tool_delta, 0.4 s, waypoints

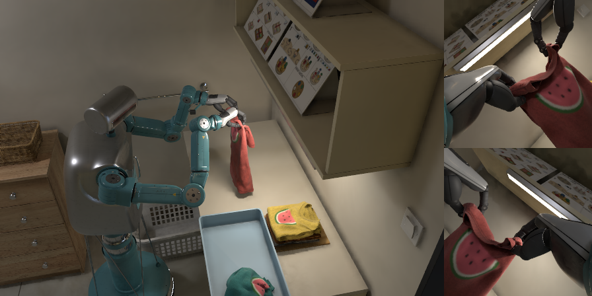R 48 967 1466, 53 77 36, 64 -64 42, 0, tips 16 40 123, 21 55 125, 4 55 124. L 19 995 1597, 64 77 -7, -76 64 8, 1, tips 16 -42 123, 21 -58 125, 4 -58 125. Base. Camera 1378, -2 60 80, 100 3 0

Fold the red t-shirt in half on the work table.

R483552503485500500501t501513495i499491497m500498499 L486448505515500500499t500488496i500510496m501504498 B500500500
